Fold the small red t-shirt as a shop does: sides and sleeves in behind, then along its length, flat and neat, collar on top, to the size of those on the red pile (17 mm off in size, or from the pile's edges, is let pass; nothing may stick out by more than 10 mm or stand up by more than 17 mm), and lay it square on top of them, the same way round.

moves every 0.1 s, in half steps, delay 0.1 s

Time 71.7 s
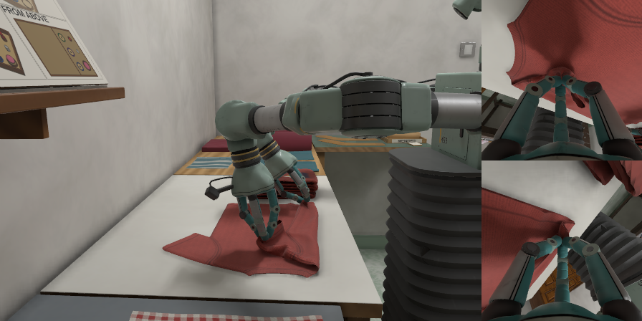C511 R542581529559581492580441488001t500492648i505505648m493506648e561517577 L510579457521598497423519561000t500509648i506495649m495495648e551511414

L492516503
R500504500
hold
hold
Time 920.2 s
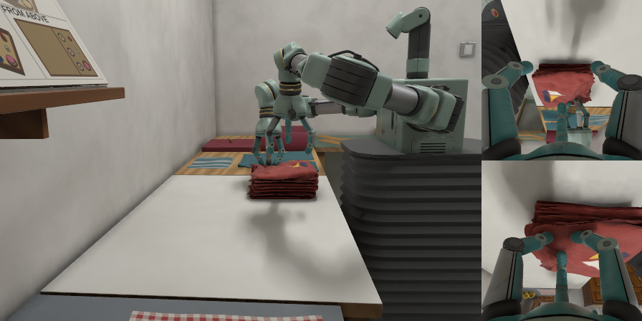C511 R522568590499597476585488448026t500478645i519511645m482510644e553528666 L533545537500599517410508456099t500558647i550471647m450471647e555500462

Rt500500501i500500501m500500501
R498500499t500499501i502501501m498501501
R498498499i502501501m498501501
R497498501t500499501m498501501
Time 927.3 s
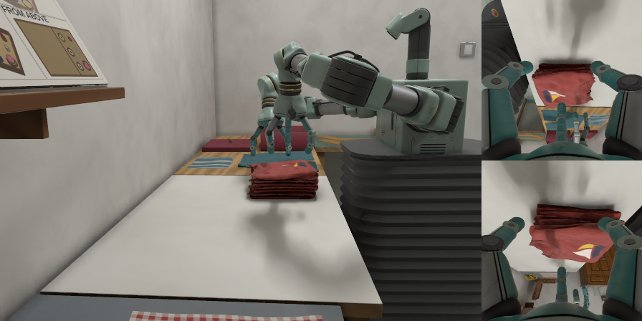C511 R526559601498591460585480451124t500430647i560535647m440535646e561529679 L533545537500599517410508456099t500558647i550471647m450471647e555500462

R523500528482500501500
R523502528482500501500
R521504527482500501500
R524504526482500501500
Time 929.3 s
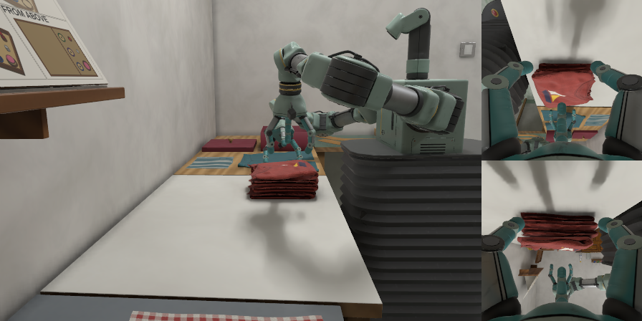C511 R537567614497567426585463463124t500430647i560535647m440535646e592549699 L533545537500599517410508456099t500558647i550471647m450471647e555500462

hold
R503498499
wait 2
R498496499500498500500t500503500i499499500m503498501
R492494499500496500500t500507501i493496501m508495502
R486494498503492499500t500502500i499499500m503498501
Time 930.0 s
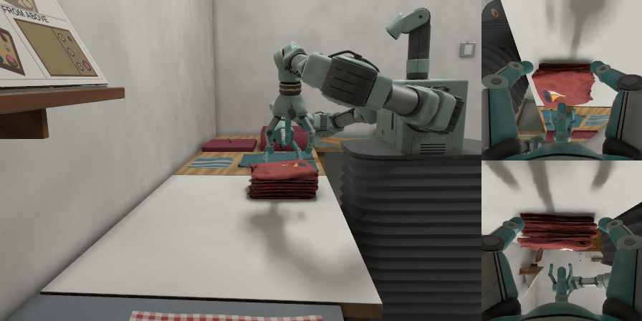C511 R537567615497567426585463463123t500430647i560535647m440535647e592550699 L533545537500599517410508456099t500558647i550471647m450471647e555500462

R481494498503490499500t500506501i494496501m507496501
R479494497503488499500t500498499i502501499m497502499
R477492497503488499500
R476492496504488500500m495503499
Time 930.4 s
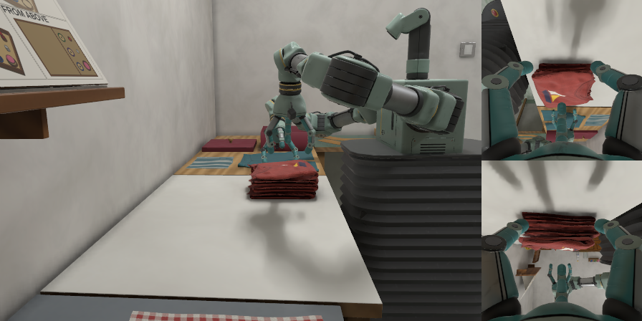C511 R535567615501567426587463467111t500436647i555532648m446531648e588549697 L533545537500599517410508456099t500558647i550471647m450471647e555500462

R472492494504486500500
R471494491504486500500i501501500
R472494490504484500500
R471492487504484500500
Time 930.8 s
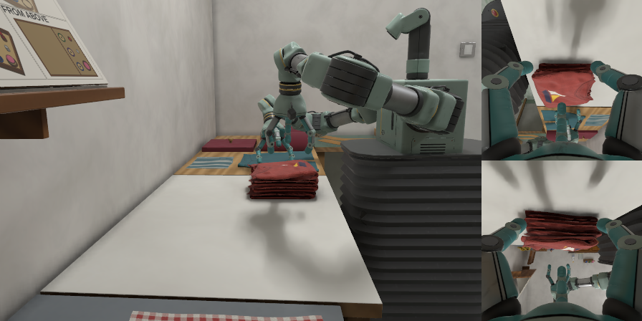C511 R531566614506569428589463473119t500432646i558534647m441534647e582548694 L533545537500599517410508456099t500558647i550471647m450471647e555500462

R471494487504482500500
R472492485504482500500
R472494483504482500500
R473494481504482500500
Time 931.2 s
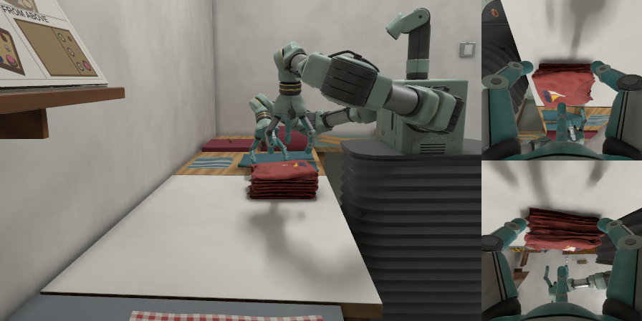C511 R526565612513570430591463480120t500432646i559534647m441534647e575547689 L533545537500599517410508456099t500558647i550471647m450471647e555500462

R474496480504482500500
R476496476504482500500
R475496473504482500500
R476498470505484498500
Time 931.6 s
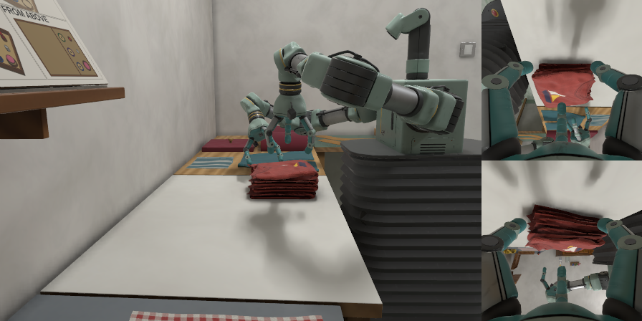C511 R522565609521572434592463489120t500432646i559534647m441534647e566544681 L533545537500599517410508456099t500558647i550471647m450471647e555500462

R476498465505484498500
R481498463504484500500
R484498462504484500500
R489498465504488500500
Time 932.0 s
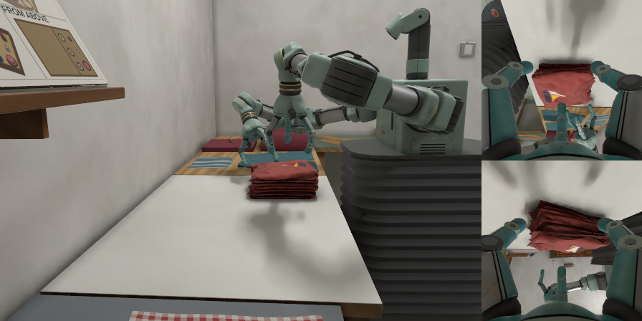C511 R518565605527573437593462496120t500432646i559534647m441534647e561542675 L533545537500599517410508456099t500558647i550471647m450471647e555500462

R493498466503490499500
R500498470502494501500
R504498471
R509498475
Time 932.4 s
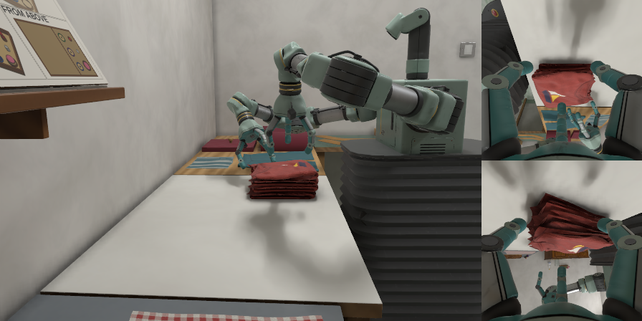C511 R517565599531574440592462501120t500432646i559534647m441534647e557541670 L533545537500599517410508456099t500558647i550471647m450471647e555500462

R510496478
hold
R504496491
hold
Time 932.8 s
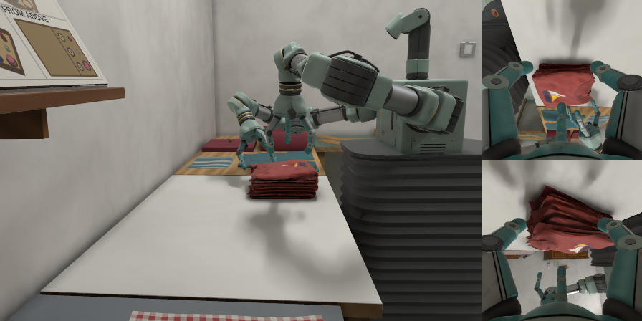C511 R518565596531574441593463501120t500432646i559534647m441534647e556541668 L533545537500599517410508457099t500558647i550471647m450471647e555500462

R503498499
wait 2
R504498500
hold
R509498500
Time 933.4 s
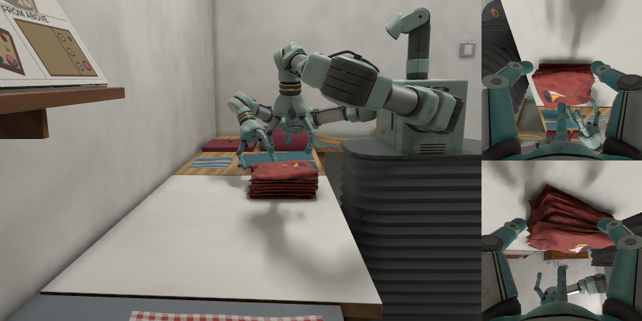C511 R518565596531574441593463501120t500432646i559534647m441534647e556541668 L533545537500599517410508456099t500558647i550471647m450471647e555500462

R511498500
R513498499
R515498500
R516498498
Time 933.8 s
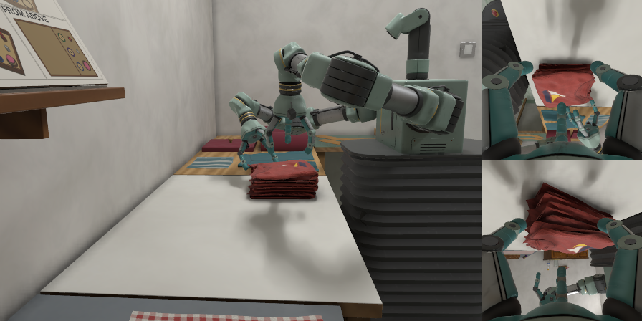C511 R519565595531574441593463501120t500432646i559534647m441534647e557542669 L533545537500599517410508456099t500558647i550471647m450471647e555500462

R518498499
R516498498
R515498500
R515498500
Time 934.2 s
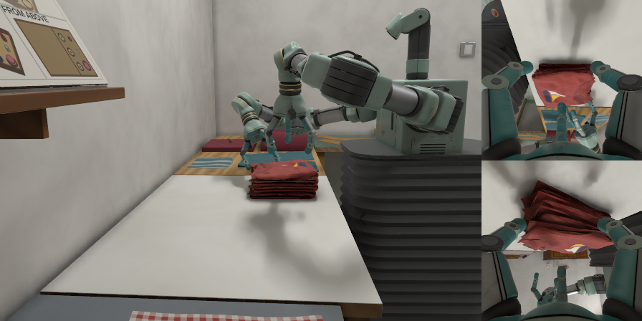C511 R522565595531574441593463501120t500432646i559534647m441534647e558542670 L533545537500599517410508456099t500558647i550471647m450471647e555500462

R513498501
R511498500
hold
hold
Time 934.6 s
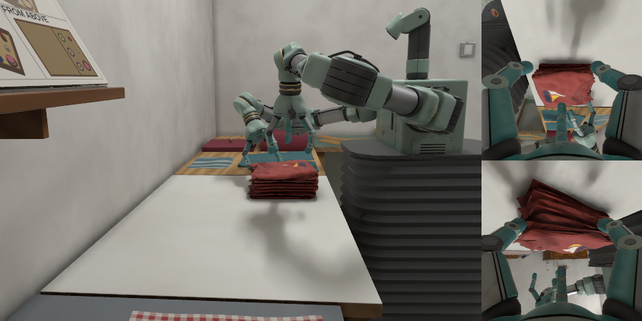C511 R523566595531574441593463501120t500432646i559534647m441534647e559543671 L533545537500599517410508456099t500558647i550471647m450471647e555500462

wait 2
R498496499
R496496500
R490496502
R486496502
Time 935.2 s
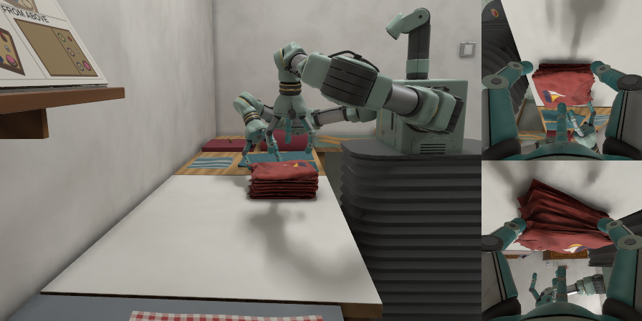C511 R522565595531574440593463501120t500432646i559534647m441534647e558543671 L533545537500599517410508456099t500558647i550471647m450471647e555500462

R484496502
R484496502
R486498502
R488498503
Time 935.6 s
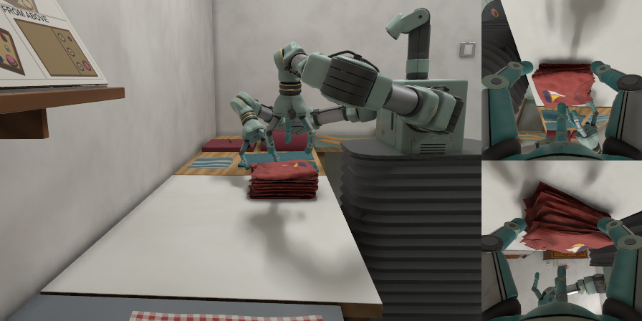C511 R520565596531574441593463501120t500432646i559534647m441534647e557542669 L533545537500599517410508456099t500558647i550471647m450471647e555500462

hold
hold
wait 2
R501488503502502501500
R501478507504504502500
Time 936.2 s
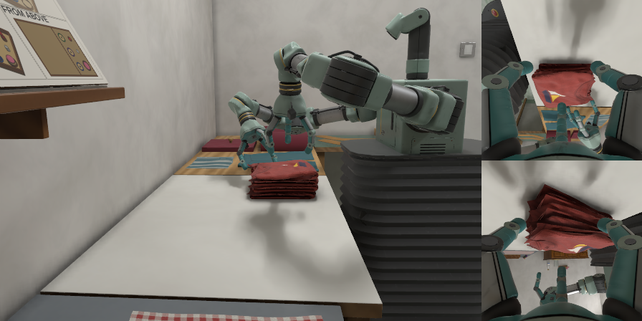C511 R518565596531574441593463501120t500432646i559534647m441534647e557541669 L533545537500599517410508457099t500558647i550471647m450471647e555500462

R502468510508504501500
R501462512510504502500
R501458512512504503500
R501456512511506505500
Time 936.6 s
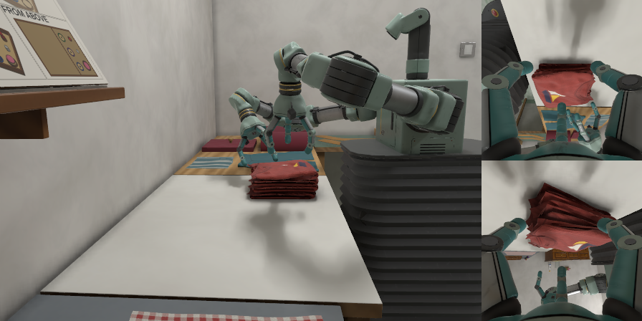C511 R518561598529577443593463498120t500432646i559534647m441534647e556537670 L533545537500599517410508456099t500558647i550471647m450471647e555500462

R503458508513506506500
R504460506513508506500
R508462501515510505500
R511464500518510504500
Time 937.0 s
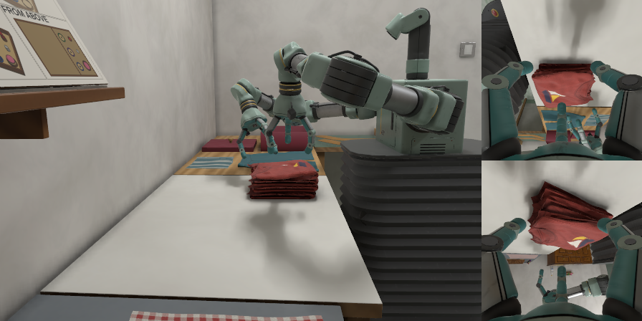C511 R518556599525581446594466493120t500432646i559534647m441534647e556532671 L533545537500599517410508456099t500558647i550471647m450471647e555500462

R515466496520512504500
R519466496520512504500
R524468495522512505500
R527470494522514505500
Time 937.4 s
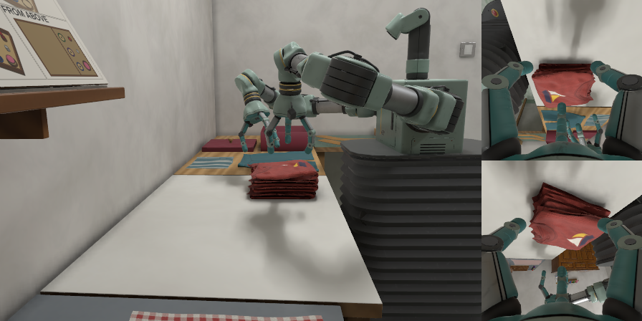C511 R519551599521586453594469484120t500432646i559534647m441534647e556525671 L533545537500599517410508456099t500558647i550471647m450471647e555500462

R529472493522514505500
R532474492522514505500
R533474490523514503500
R533474490523514503500
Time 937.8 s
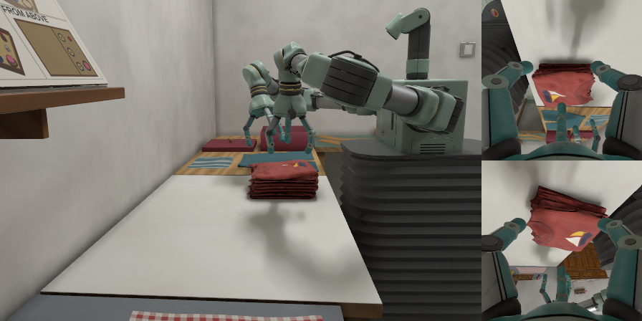C511 R523547598515591462593474474120t500432646i559534647m441534647e556518672 L533545537500599517410508456099t500558647i550471647m450471647e555500462

R530476492522514505500
R530478492522514505500
R527480493522512505500
R526480492522512505500
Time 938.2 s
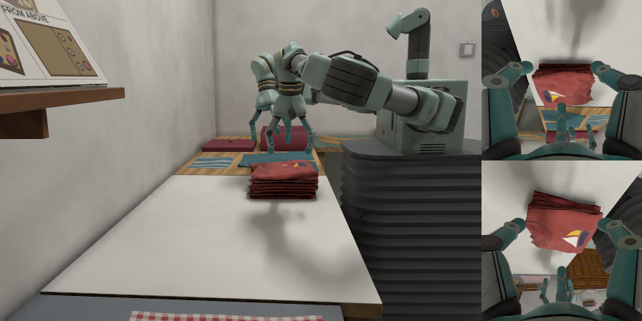C511 R528544597510596474591481463120t500432646i559534647m441534647e556508670 L533545537500599517410508456099t500558647i550471647m450471647e555500462

R524480491522512505500
R522482490520512504500
R522484490520512504500
R521486492517512506500
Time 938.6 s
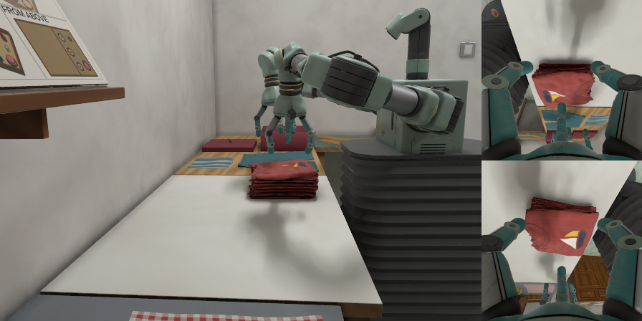C511 R531541596506599484589488456120t500432646i559534647m441534647e556501667 L533545537500599517410508456099t500558647i550471647m450471647e555500462

R519486491517512506500
R518488493515510505500
R517490492514510504500
R516490494512508503500
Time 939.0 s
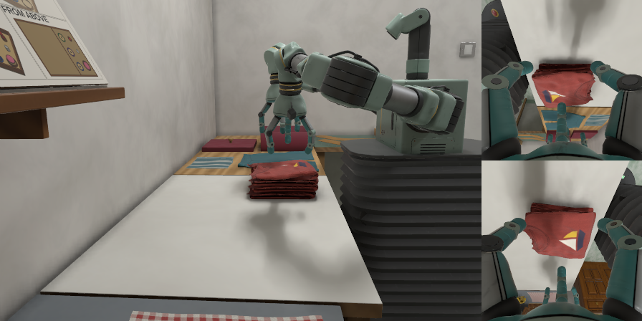C511 R534540595502600493586495449120t500432646i559534647m441534647e556494663 L533545537500599517410508457099t500558647i550471647m450471647e555500462

R514492493512508503500
R513492495510506502500
hold
hold
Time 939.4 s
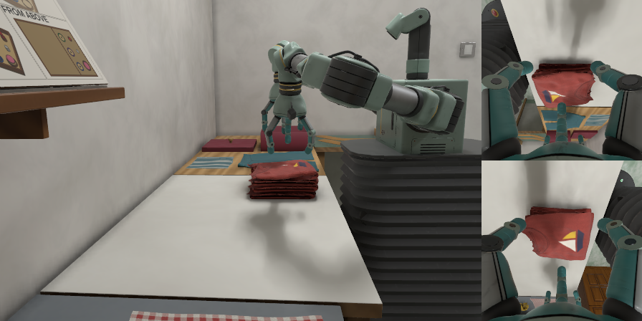C511 R536539594501600499584499446120t500432646i559534647m441534647e556490661 L533545537500599517410508457099t500558647i550471647m450471647e555500462

R504496502502500501500
R502498501
hold
hold
R503504499t500505500i497498500m503498500
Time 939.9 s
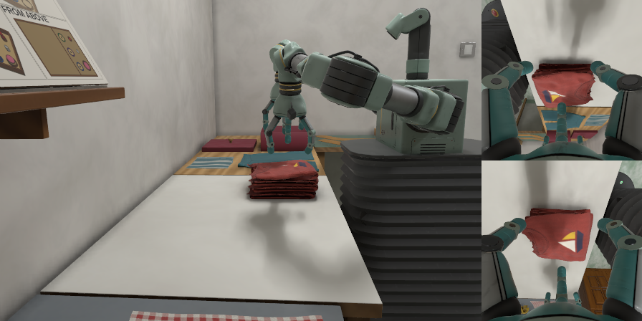C511 R536539594500600500584500446120t500432646i559534647m441534647e556490660 L533545537500599517410508456099t500558647i550471647m450471647e555500462

R502508496t500506500i491495500m508495500
R503516493
R502522490i496498500m504498500
R503526488497500501500i498499500m502499500
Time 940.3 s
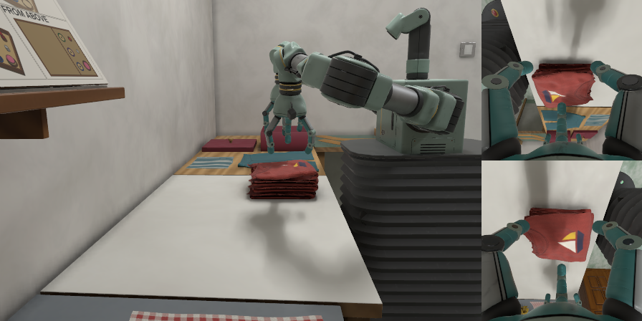C511 R536541593500600500584500446105t500438646i551530647m448530647e555491660 L533545537500599517410508456099t500558647i550471647m450471647e555500462

R504530486497498501500t500501500i499499500
R502534486t500503500
R503536484t500502500i497498500m503499500
R503538484498498499500t500508501i489493500m511494500e481544489
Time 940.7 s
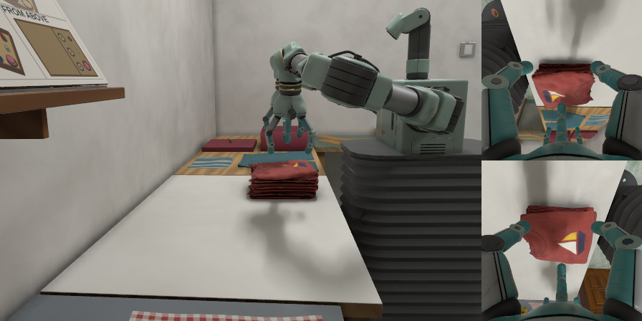C511 R536546591500600499584500446102t500440646i550529647m449529647e553495659 L533545537500599517410508456099t500558647i550471647m450471647e555500462

R504538482t500503500i497498500m503498500
R503538484497498501500t500501500i503502500m498501500
R503540484
R503538484497498501500
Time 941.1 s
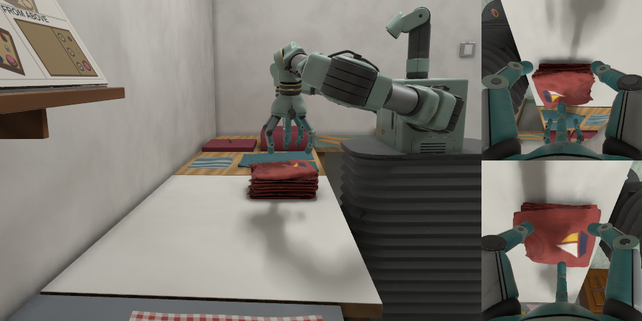C511 R536551588500600498585499447095t500443647i548527647m452527647e551500657 L533545537501599517410508457099t500558647i550471647m450471647e555500462

R503536484
R502532486
R503528488497500501500
R502524490
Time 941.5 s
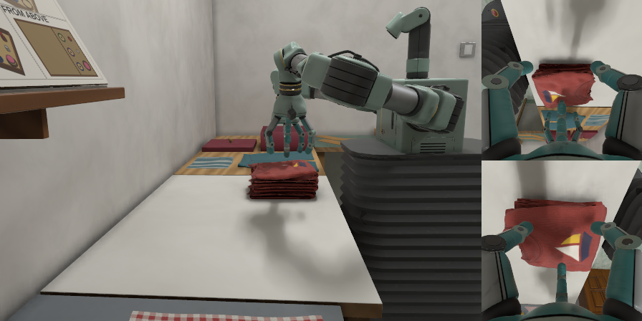C511 R536558585500600497585499448099t500442647i550529647m450529647e549506655 L533545537500599517410508456099t500558647i550471647m450471647e555500462

R503520493
R502512495
hold
hold
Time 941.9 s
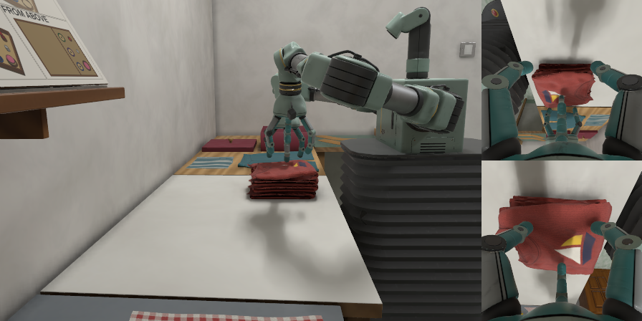C511 R536561584500600497585499448099t500442647i550529647m450529647e548508655 L533545537500599517410508456099t500558647i550471647m450471647e555500462

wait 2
R504502502500498500500
R504504502
R504508502
R502508501
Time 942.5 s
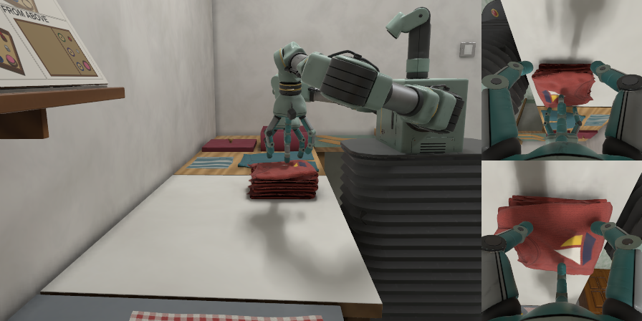C511 R536561584500600497586499448099t500442647i550529647m450529647e548509655 L533545537500599517410508456099t500558647i550471647m450471647e555500462

R502510501498500499500
R502510501
R502512501
R502514501
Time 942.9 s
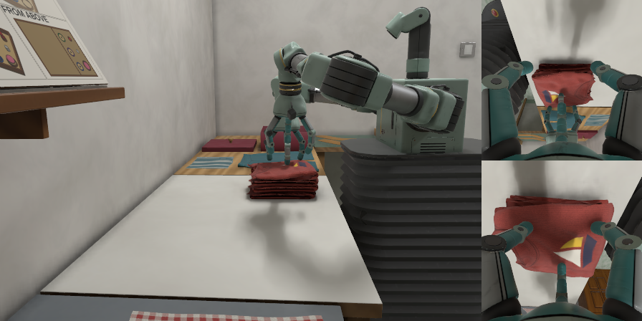C511 R536563584500600496586498448099t500442647i550529647m450529647e548510655 L533545537500599517410508456099t500558647i550471647m450471647e555500462

R502514501
R502514501
R502514501
R502514501
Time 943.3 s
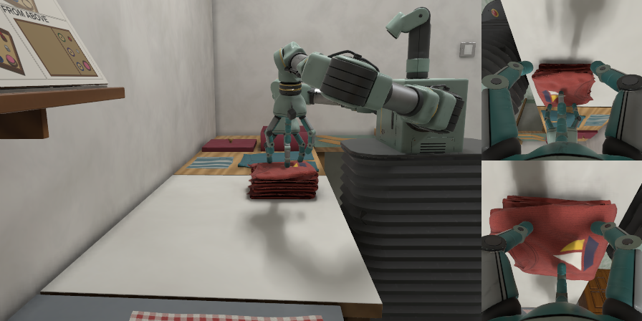C511 R536565584500600496586498448099t500442647i550529647m450529647e548512655 L533545537500599517410508456099t500558647i550471647m450471647e555500462

R502512501
R502510501
R502508501
R502508501
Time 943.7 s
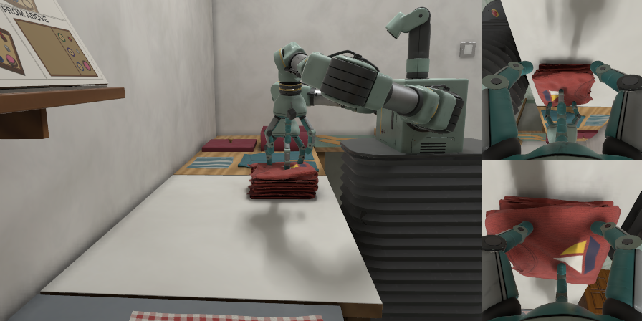C511 R536568584500600496586498448099t500442647i550529647m450529647e548514655 L533545537500599517410508456099t500558647i550471647m450471647e555500462

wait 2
Ri500499500
Rm499501499
Rt500499500
hold
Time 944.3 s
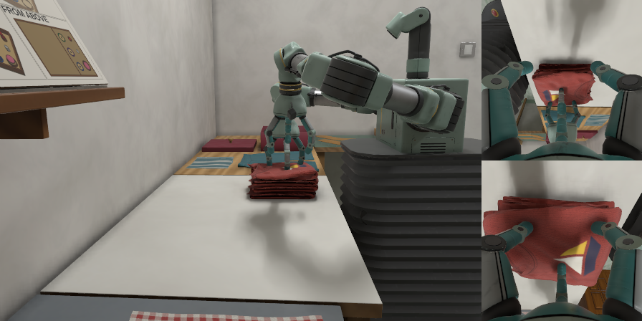C511 R536568584501600496586497448100t500442647i550529646m450529646e548515655 L533545537500599517410508456099t500558647i550471647m450471647e555500462

Rm499500500
R503504503501500503500
R503508503
hold
R501508503i500499501m500500501
R501508503
R503508503
